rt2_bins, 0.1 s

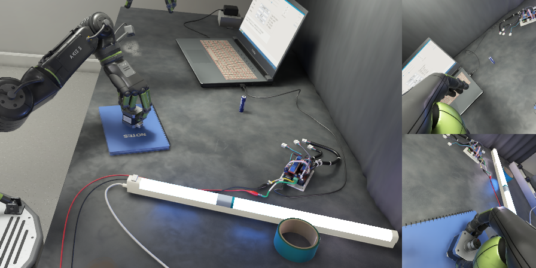R 550 -19 56, -1 0 -100, 82 -57 -1, 36, tips 15 21 124, 23 73 125, 6 73 125, -10 43 56, -22 42 51. L 574 200 260, 0 0 -100, -100 0 0, 96, tips 15 12 123, 21 -106 124, 4 -106 125, -13 -107 122, -28 -104 102. Camera 614 -959 644, 10 82 -56, 99 -5 11

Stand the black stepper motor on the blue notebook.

0 128 128 126 128 128 128 199 128 128 128 128 128 128 128 128 128 128 128 128 128 128 128 128 128 128 128 128 128 0 128 128 128 128 128 128 128 128 128 128 128 128 128 128 128
